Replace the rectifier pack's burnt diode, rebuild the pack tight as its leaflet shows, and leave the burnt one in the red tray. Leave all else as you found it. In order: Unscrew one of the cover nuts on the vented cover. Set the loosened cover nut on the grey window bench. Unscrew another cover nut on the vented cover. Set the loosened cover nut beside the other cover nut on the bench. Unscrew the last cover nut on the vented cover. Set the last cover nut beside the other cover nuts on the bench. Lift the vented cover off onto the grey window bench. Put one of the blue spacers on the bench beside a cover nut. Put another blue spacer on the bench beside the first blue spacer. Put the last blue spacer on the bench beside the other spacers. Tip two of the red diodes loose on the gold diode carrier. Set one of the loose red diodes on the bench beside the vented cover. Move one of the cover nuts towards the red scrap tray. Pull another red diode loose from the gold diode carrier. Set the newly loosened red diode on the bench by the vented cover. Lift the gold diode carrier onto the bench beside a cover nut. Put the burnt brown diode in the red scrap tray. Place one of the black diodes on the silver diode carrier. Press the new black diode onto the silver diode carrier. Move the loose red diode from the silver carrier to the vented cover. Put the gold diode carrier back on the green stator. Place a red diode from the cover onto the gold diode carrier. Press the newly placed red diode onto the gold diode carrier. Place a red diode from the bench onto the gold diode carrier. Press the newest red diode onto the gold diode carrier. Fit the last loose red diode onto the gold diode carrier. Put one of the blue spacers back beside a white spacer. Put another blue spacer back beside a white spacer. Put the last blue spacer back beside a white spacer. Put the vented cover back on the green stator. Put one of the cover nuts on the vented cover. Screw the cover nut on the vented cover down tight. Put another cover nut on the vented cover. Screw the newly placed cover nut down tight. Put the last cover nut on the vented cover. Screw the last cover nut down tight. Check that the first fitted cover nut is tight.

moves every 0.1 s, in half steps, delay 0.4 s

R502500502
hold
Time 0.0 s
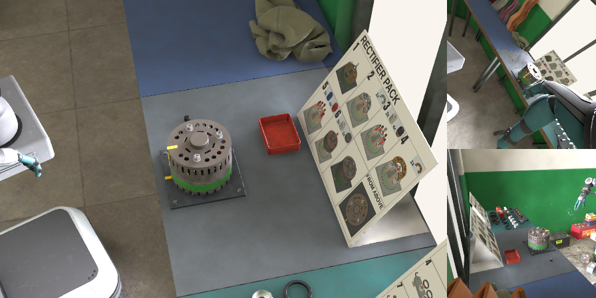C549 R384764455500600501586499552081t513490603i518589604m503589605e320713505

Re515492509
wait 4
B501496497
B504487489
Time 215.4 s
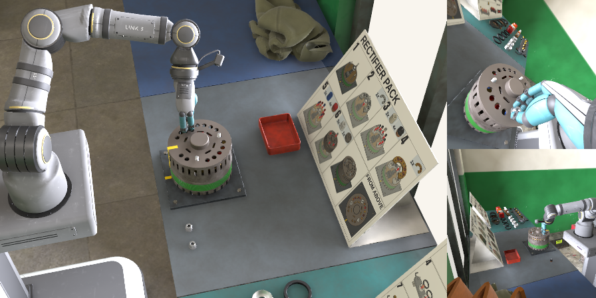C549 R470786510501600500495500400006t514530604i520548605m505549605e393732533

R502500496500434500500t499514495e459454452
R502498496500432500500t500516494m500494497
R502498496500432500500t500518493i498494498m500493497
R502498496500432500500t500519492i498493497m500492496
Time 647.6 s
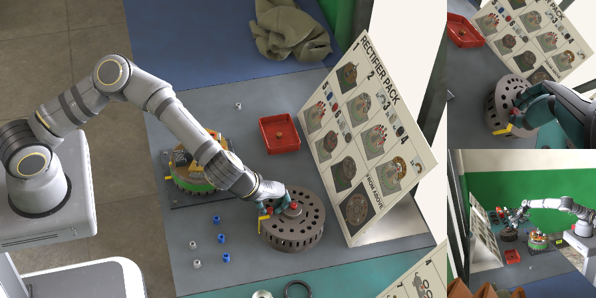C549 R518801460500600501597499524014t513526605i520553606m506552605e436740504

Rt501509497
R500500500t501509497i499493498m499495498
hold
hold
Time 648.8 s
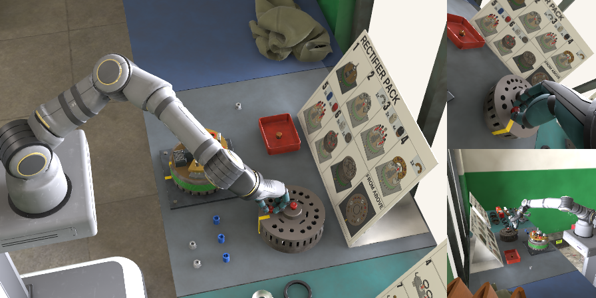C549 R518799460500600501597500524008t513530604i520551606m505549605e435740504

R472472539500488502500
R472478541500488502500
R472482541500488502500
R470486543502490500500
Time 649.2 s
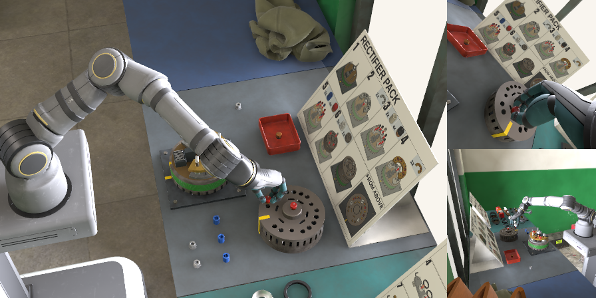C549 R515792465500600501596499528008t513530604i520551606m505549605e431736507

R468488545502490500500
R468490545500490500500
R468492545500490502500
R468494545500492502500
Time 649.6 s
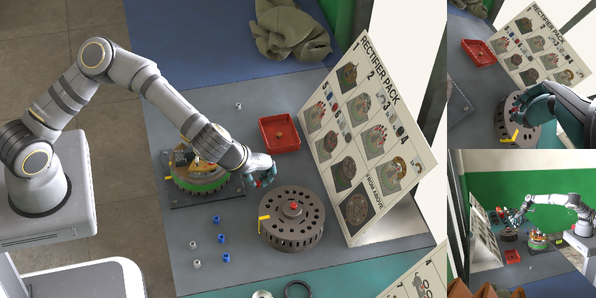C549 R510789471500600501594500534008t513530604i520551606m505549605e427733511

R468494545500492500500
R468494543500492500500e462494526
R468494543500490500500
R468496541500490502500
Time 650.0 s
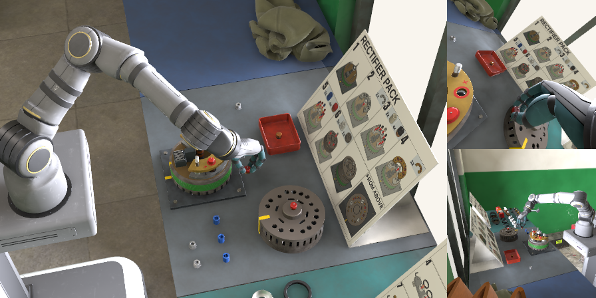C549 R504787480500600501592499540008t513530604i520551606m505549605e420730515

R469498535500492502500
R475500527500492502500
R478504522500494500500
R482508518500494500500
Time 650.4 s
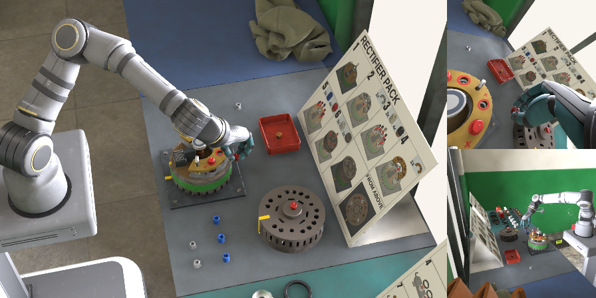C549 R497786489500600501589499546008t513530604i520551606m505549605e411727521

R485512514500494500500
R487514511
R489514507502496502500
R490510505
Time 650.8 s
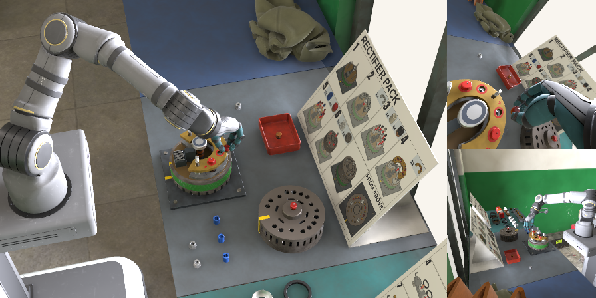C549 R493786494500600501587500549008t513530604i520551606m505549605e407726522

R496506500500498500500
hold
Ri498493497
hold
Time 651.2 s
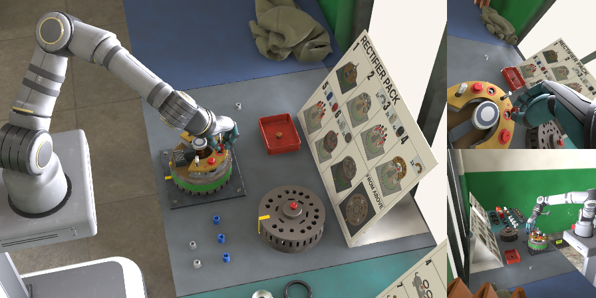C549 R490789497499600502585500552008t513530604i520551606m505549605e405726523

hold
R500502498
hold
R500504498
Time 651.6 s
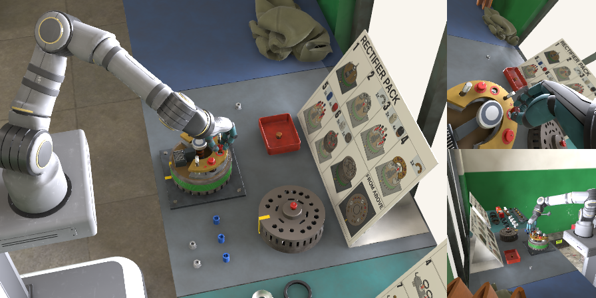C549 R489789497500600501585500553008t513530604i520551605m505549605e405726523

R502506498
R502506498
R502506498
R500504500
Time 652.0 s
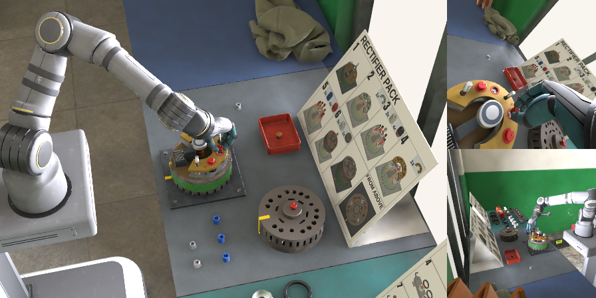C549 R489789497500600501585500553008t513530604i519551605m505549605e405726523

R500504500502500502500
R500506500
hold
R502506500500500502500
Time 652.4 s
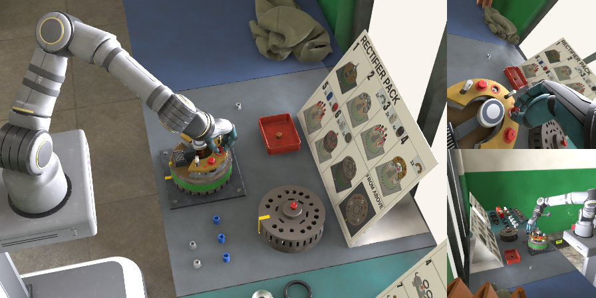C549 R490790497500600501585500553008t513530604i519551605m505549605e405726523

hold
hold
hold
R500504498502500502500t501511497i499492498m500497499
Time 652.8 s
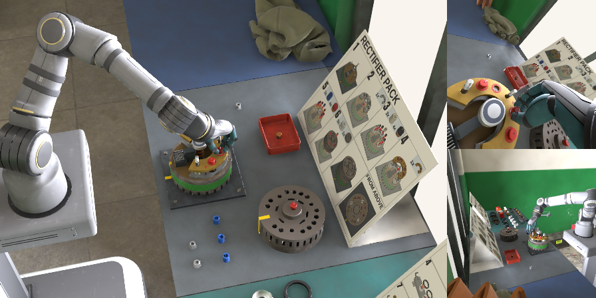C549 R489791497499600502585500553007t513530604i519550605m505549604e406726523

R500504498504500504500t502519493i499488496m500493497
R502504498505500508500t503523491i498486495m500491496
R502506500505500508500
R502506500505500508500t503521491
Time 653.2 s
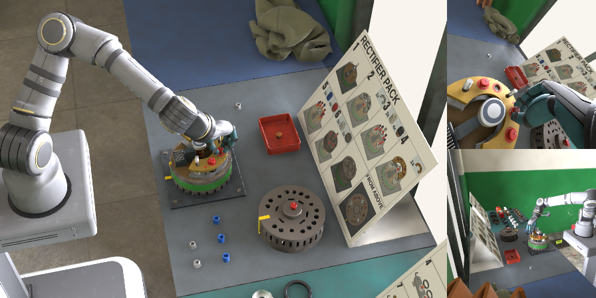C549 R490791497498600502585500553007t513529604i519550605m505549604e406726523

R500508500t502519492i497487495
R500508500502498504500t502518493i498488495m499492497e510508501
R500510500t502517493m499493497
Rt503516494
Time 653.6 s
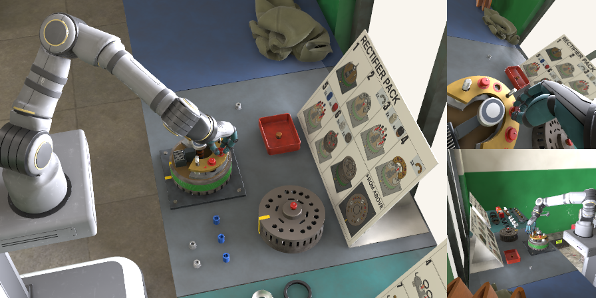C549 R490792497495600504585502552006t512531604i520550605m505549605e408726522

R500510502i497489496
R500512502i497490496
Rm500495498
R500512500i498489496
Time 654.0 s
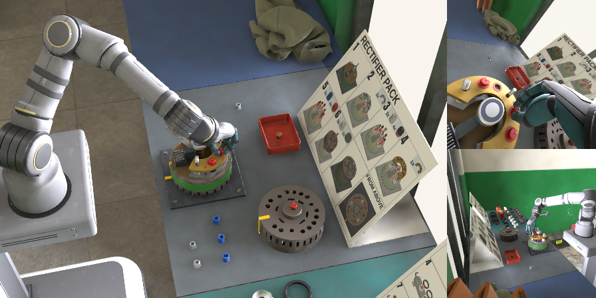C549 R490792497493600506585503553006t512531604i521549605m505548604e410727522

R500512500t503518493m500494498
hold
hold
R500508502
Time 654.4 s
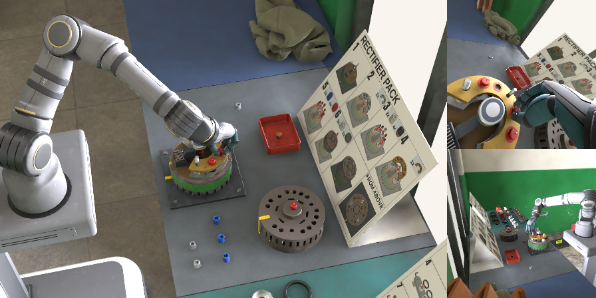C549 R490792497493600506585503553006t512530604i520550605m504548604e410727522

R500506502t503517494
R500504502
R500502500t502512496i498492497m500496498
R500502500t501504499i499497499m500499499
Rt500499500i500501500m500501500
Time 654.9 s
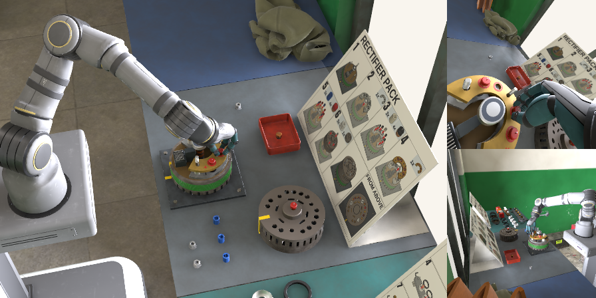C549 R490792497493600506585503553006t512530604i521549605m504548605e410727522

R500502500t500499500i500501500m500501500
Rt500498500i500502500m500502500
Rt500498500i500502500m500502500
Rt500496500i500504500m500504500
Ri500505500
Rt500496500
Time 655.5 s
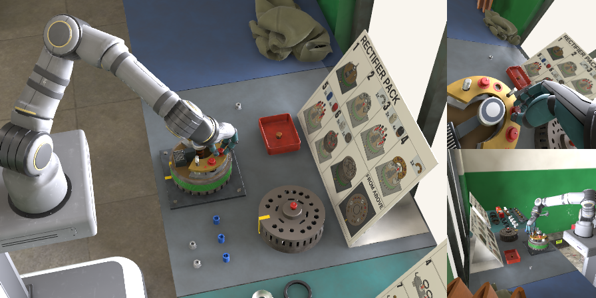C549 R490792497493600506585503553009t512528604i521551605m504549605e410727522

Ri500504500
Rm500501500
Rt501499499m500501500
Ri501501500
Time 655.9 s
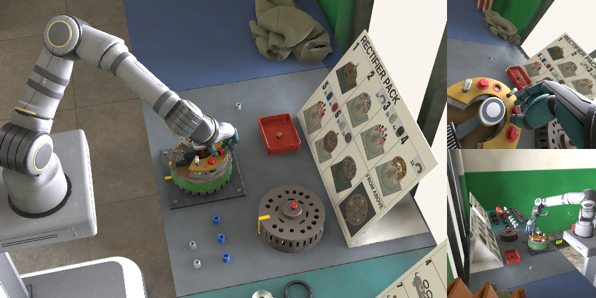C549 R490792497493600506585503553016t512525604i521555605m504553604e410727522

Rm500501501
Rt500501501
Ri500500501
Ri500499500
Rt500499500i499499500m501503500
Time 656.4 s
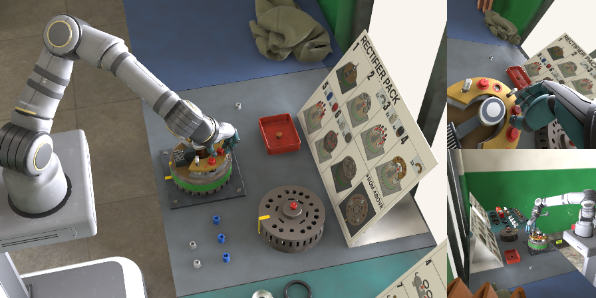C549 R490792497493600506585503553019t512523603i521557605m504553604e410727522

R502498500t501505499i499498500m501500500
R500496500502500500500t501507498i499497499m501499499
R500492500504500500500t501505499i499498500m500499500
R500488498506500499500t500497501m500501501
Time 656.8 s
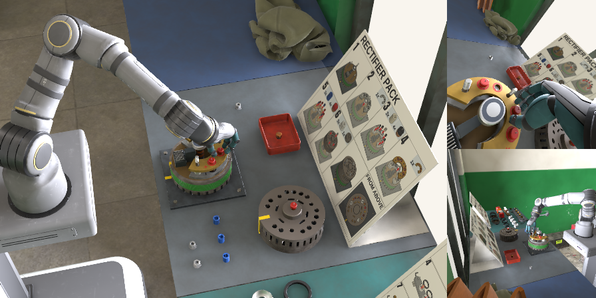C549 R490792497493600506585503553019t512524605i521557605m504553605e410727522

R500486498506502499500
R498486498506502499500t499496501
R498490498t500498500
R500492498504500500500
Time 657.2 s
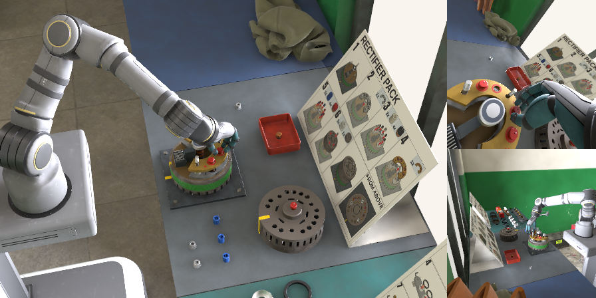C549 R489792497493599507585502553013t513528604i520554605m505553604e409727521

hold
hold
hold
Rt500503500i500499500m500497500
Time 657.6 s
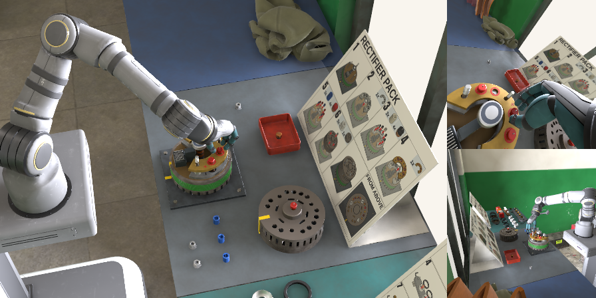C549 R489789497493599511585500552018t513524605i520554605m505554605e409725520

Rt500505500i500496500m500495500
Rm500495500
Rt500504500i500496500m500496500
Rt500501500i500501500m500499500
Rt501508498i500497499m500495498
Rt502519492i499491497m499490495
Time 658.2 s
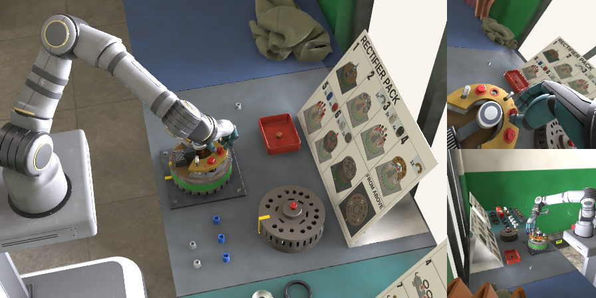C549 R489789497493599512585500553014t513526604i520553605m505552605e409725520

Rt503528485i498485494m499486492
Rt503524487i498487495m499488494
Rt499490504i500504502m500505503
Rt500499501i499498500m500502502
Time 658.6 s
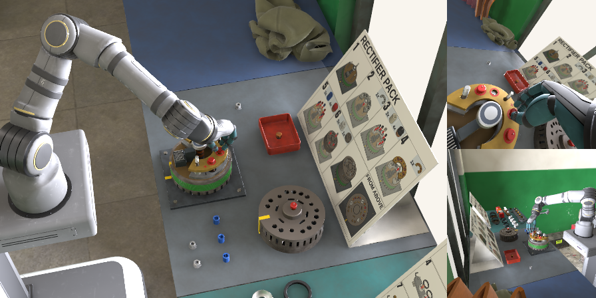C549 R489789497493599512585500553003t513532604i520549605m505547605e409725520

Rt498489504i500502501m500507503
Ri500501500
Rm500505502
hold
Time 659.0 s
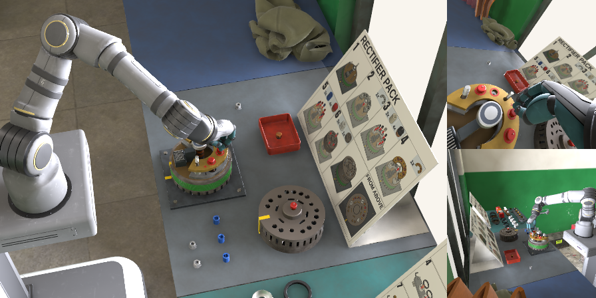C549 R489789497493599512585500553000t514540601i520547605m505542603e409725520

hold
hold
hold
R500504500
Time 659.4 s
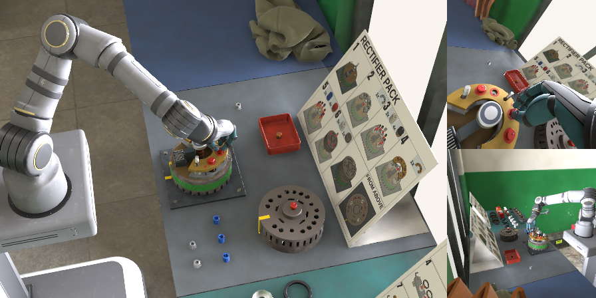C549 R489789497493599512585500553004t513531604i520548605m505547605e409725520

R500506500i500499500
Rt500504499m500498499
R500508498t501510497i499496499m500496498
R500508498t502516494i498493498m500493497
R500508498t502514494i498493497m500493497
Rt500493502i501503501m500504502
R502508500
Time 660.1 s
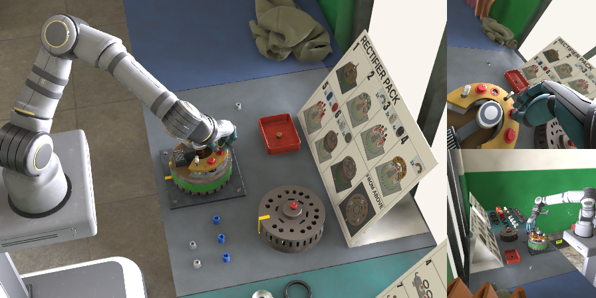C549 R489789497494599512585499552003t513531604i520548605m505547604e409725520

R500508500t500493502m500504502
R500510500500500502500t500494502
R500512500t500500501i499500500m500500501
R500514500t500502500i499499500m500499500
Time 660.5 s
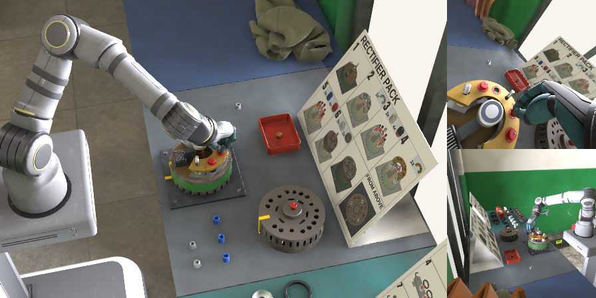C549 R489790497494599512585499552000t513538602i519545604m505543603e409725520

Rt500501500
R500516500500500502500i500499500
R500518500502500502500
hold
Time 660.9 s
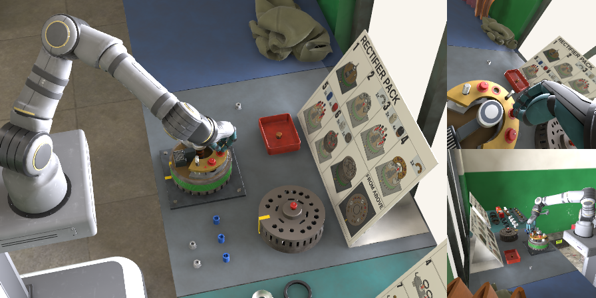C549 R489790497493599512585499552000t513536603i519545604m505544603e410725520

R500516500
hold
R500518500
hold
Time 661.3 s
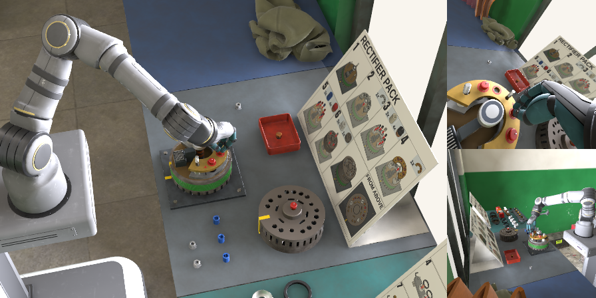C549 R489790497493599513585499552000t513536603i519545604m505544603e410725519

hold
R500516502t500500501m500500501
R500514502i500499500
R500510502t500498501i500501500m500501501
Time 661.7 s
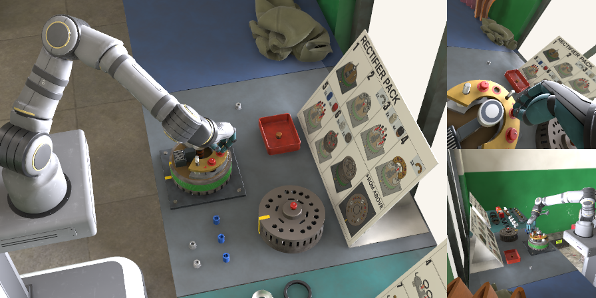C549 R489790497494599514585498552000t513537603i519545604m505544604e410725519

R500508502t500495501i500502501m500503501
R500504502t500494501i501503501m500504501
R500502500498500500500t500492502i501504501m500506502
R502496500496500500500t500493501i501505501m501507501
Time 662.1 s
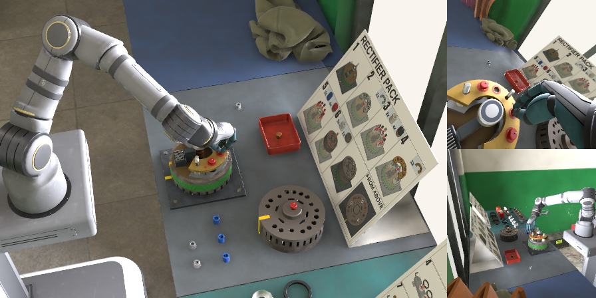C549 R489790497493599513585498552000t513537603i519545605m505544604e410725519

R502492500496500498500i501507501m501507501
R504486500494500497500t500495500i500507500m501509501
R504482498493500495500t500498500i500502500m500505501
R506480497491500495500t500495500i500504500m500504500
